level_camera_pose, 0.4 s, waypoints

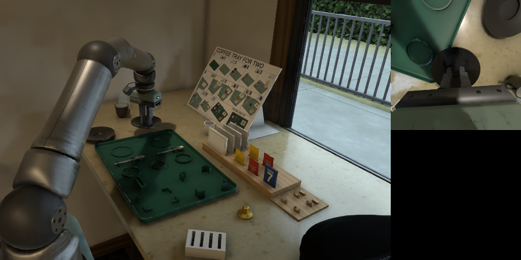R -168 514 1142, 0 100 0, -87 0 50, 18. Base. Camera 566, 1 43 90, 100 -3 0
R458628535500600500413500550018 B500500500

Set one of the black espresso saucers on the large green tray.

R472630517500600500414500550026
